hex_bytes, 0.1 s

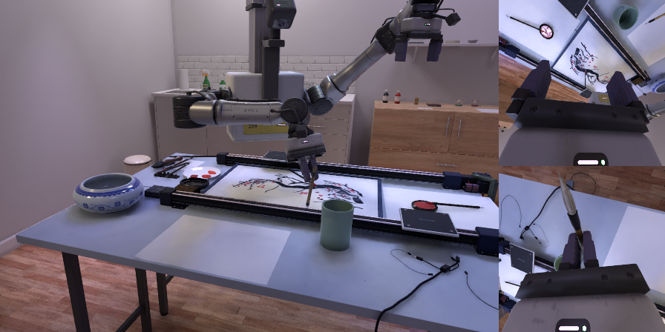R 159 305 859, 19 85 -50, -98 17 -10, 9. L 484 13 1067, 0 100 0, -98 0 -20, 94. Base. Camera 1333, 0 31 95, 100 0 0

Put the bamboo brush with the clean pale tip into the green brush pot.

7E27207A282A871757FF9800800800800800800000800800800
